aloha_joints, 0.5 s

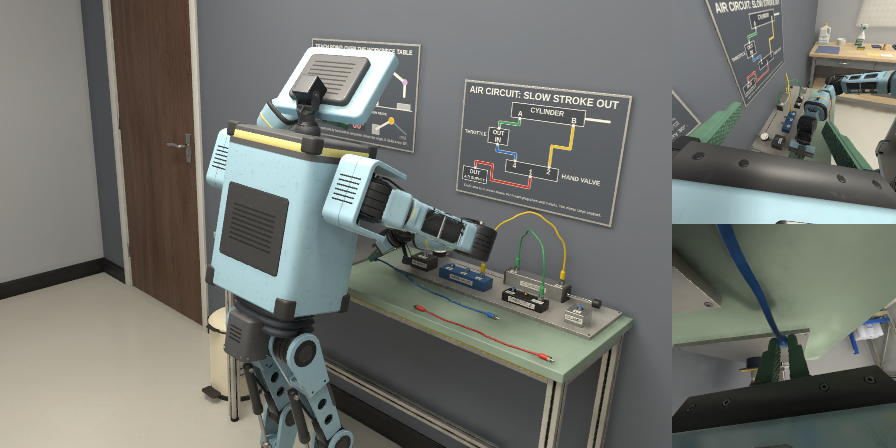R joints 76 30 -90 106 76 -39 156, 391 48 53, 3 71 -70, -100 -5 -8, 12. L joints 80 55 -23 122 -70 66 -17, 390 159 498, 34 -88 -32, -93 -26 -26, 110. Torso joints 499. Base. Camera -1138 -1263 812, 68 66 -31, 70 -71 2
[1.403, 0.961, -0.400, 2.135, -1.229, 1.154, -0.291, 1.00, 1.320, 0.518, -1.572, 1.843, 1.329, -0.684, 2.730, 0.11, 0.499, 0.000, 0.000, 0.000]

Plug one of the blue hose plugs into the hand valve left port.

[1.402, 0.960, -0.400, 2.135, -1.230, 1.154, -0.291, 1.00, 1.605, 0.729, -1.658, 2.122, 1.171, -1.053, 2.724, 0.00, 0.499, 0.000, 0.000, 0.000]
